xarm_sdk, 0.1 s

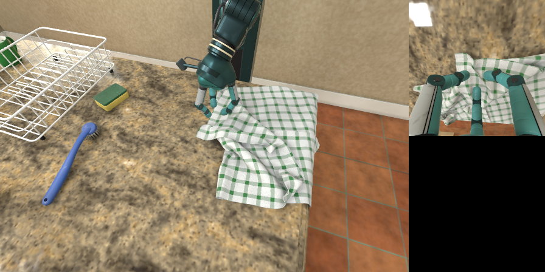R 580 115 71, 7 2 -100, -86 51 -5, 31, tips 0 -25 152, 20 12 151, -20 12 151. Camera 988 247 498, -57 -24 -79, -34 94 -4
arm.set_servo_cartesian([580.2, 114.8, 70.9, -177.1, 2.9, -120.7])
arm.set_gripper_position(180)
arm.move_thumb(0.0, -24.8, 152.0)
arm.move_index(20.4, 11.8, 151.2)
arm.move_middle(-20.4, 11.8, 151.2)

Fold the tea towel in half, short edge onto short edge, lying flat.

arm.set_servo_cartesian([580.0, 114.8, 71.0, -177.1, 2.9, -120.7])
arm.set_gripper_position(294)
arm.move_thumb(0.0, -33.6, 152.2)
arm.move_index(30.1, 17.5, 152.6)
arm.move_middle(-30.0, 17.5, 152.9)
